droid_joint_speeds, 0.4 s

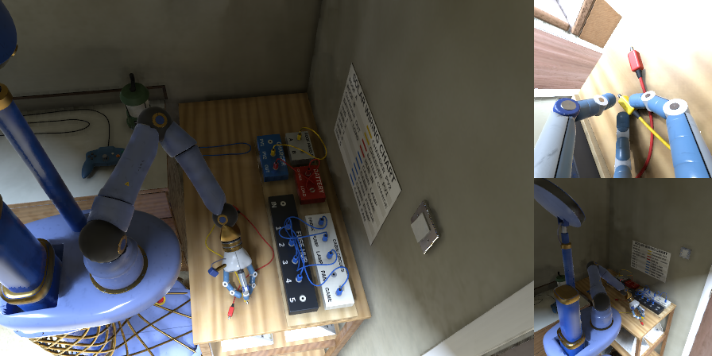R joints -69 72 -58 131 -138 -17 68, 405 -86 804, 14 -70 -70, -14 68 -72, 20, tips 0 -19 145, 15 9 144, -15 9 144. Torso joints 528. Base. Camera 350 -536 2098, 12 55 -83, 99 -15 4

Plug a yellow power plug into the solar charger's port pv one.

[0.01, 0.02, 0.02, -0.01, 0.02, 0.01, 0.00, 1.00, 0.000, 0.011, -0.003, -0.012, -0.007, -0.003, 0.014, -0.007, -0.003, 0.000, 0.000, 0.000, 0.000]
